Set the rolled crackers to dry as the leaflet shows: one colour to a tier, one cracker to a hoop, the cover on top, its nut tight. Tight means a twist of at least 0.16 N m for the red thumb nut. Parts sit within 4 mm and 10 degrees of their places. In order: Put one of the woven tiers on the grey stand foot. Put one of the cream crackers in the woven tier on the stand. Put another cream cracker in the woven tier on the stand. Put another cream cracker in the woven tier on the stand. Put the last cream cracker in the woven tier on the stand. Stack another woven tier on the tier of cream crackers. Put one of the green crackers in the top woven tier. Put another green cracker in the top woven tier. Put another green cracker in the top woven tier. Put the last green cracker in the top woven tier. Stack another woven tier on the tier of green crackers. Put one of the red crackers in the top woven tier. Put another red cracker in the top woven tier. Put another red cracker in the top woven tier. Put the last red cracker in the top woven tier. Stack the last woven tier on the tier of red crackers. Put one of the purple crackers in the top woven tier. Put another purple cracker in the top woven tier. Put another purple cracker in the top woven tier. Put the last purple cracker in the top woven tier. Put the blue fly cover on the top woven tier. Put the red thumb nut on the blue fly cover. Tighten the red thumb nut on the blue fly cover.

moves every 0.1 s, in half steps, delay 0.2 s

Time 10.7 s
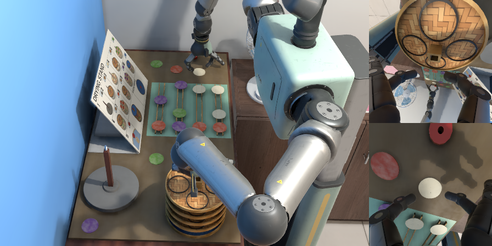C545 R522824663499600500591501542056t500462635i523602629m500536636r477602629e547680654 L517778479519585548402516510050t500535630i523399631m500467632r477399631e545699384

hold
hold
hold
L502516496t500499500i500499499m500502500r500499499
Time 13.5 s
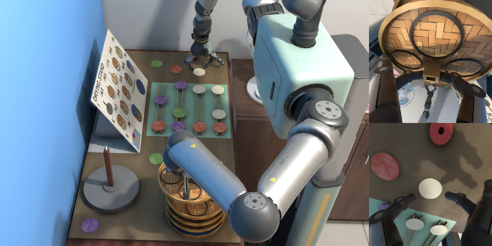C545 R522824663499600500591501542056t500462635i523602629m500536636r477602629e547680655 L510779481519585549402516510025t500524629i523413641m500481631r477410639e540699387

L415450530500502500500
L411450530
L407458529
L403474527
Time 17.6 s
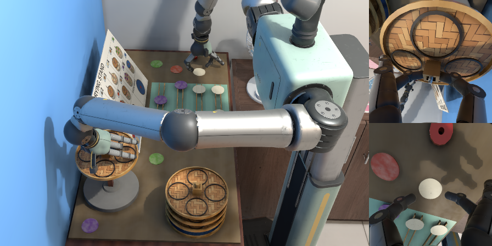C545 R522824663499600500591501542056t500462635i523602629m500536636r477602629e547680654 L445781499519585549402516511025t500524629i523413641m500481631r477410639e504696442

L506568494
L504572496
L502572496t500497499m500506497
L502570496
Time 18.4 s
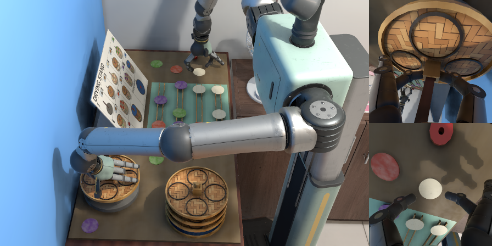C545 R522824664499600500591501542056t500462635i523602629m500536636r477602629e547680654 L445811499520585549402517511025t500524629i523413641m500482630r477410639e503715450

L504518496
L504508496
hold
hold
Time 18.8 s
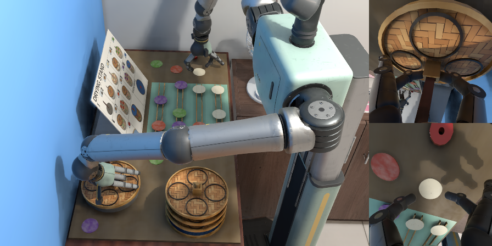C545 R522824663499600500591501542056t500462635i523602629m500536636r477602629e547680654 L445818499520585548402516511025t500524629i523413641m500482630r477410639e504721453

hold
L504500496t500493497i500495496m500512494r500498498
L506500496t500488495m500519490
L510498496t500486494i500496497m500522487r500499499
L512498496t500485493i500497498r500499499
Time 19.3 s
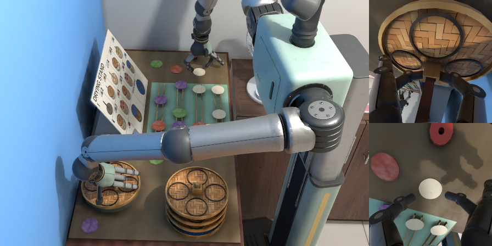C545 R522824664499600500591501542056t500462635i523602629m500536636r477602629e547680654 L445818499519585548402516510024t500524629i523413641m500482630r477410639e504722454

L516500498t500485493r500499499
L520500497t500486493i500498498m500520488
L524500497t500486494m500519489r500497498
L528500497
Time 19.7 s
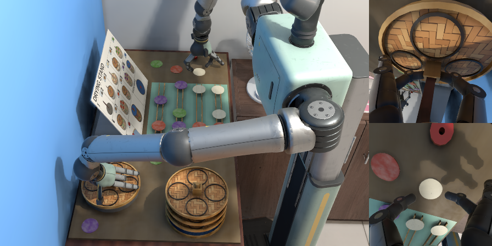C545 R522824664499600500591501542056t500462635i523602629m500536636r477602629e547680654 L445818499518586548402515510024t500525629i523413641m500484630r477415642e504721451

L530500499t500486494m500515491
L528500499m500514491
L526500499t500487495m500513492
L528500499m500512493
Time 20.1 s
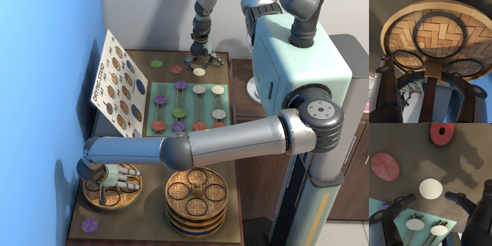C545 R522824663499600500591501542056t500462635i523602629m500536636r477602629e547680654 L447818499518586548402515510024t500526629i523416643m500485630r477414642e504720446

L530500501t500487495
L532500501m500511494
L532500501m500510494
L532500501t500486495m500509495
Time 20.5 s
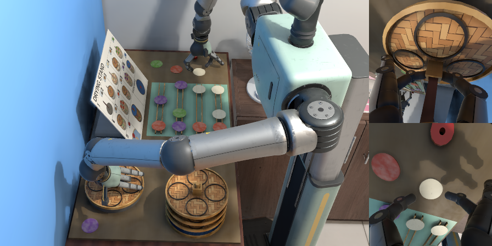C545 R522824663499600500591501543056t500462635i523602629m500536636r477602629e547680654 L449818499518586548402515510024t500528630i523416643m500486630r477414642e505719443

L532502501m500508495
L524500501t500487495
L522500501
L522500501
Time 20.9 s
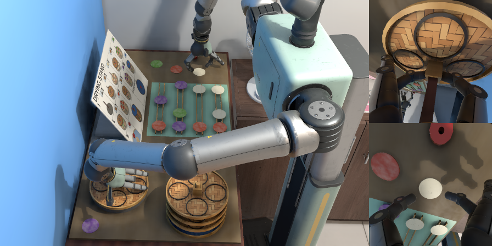C545 R522824663499600500591501543056t500462635i523602629m500536636r477602629e547680654 L453818499518586548402515510024t500527630i523416643m500485630r477414642e506719439

hold
L520500503
hold
hold
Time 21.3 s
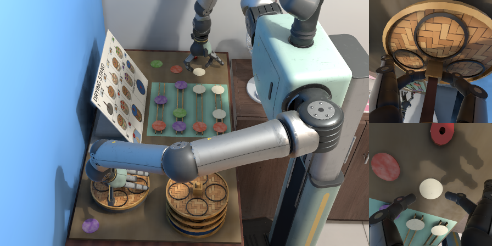C545 R522824663500600500591501542056t500462635i523602629m500536636r477602629e547680654 L454818499518586548402515510024t500527630i523416643m500485630r477414642e506719437

hold
R502500500
R502504500
R504508500
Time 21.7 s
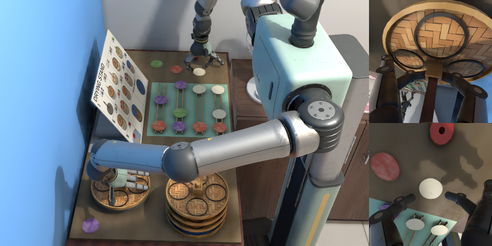C545 R522824663499600500591501542056t500462635i523602629m500536636r477602629e547680654 L454818499518586548402515510024t500527630i523416643m500485630r477414642e506719437

R502510502
R502510500
R502510498
R504508498
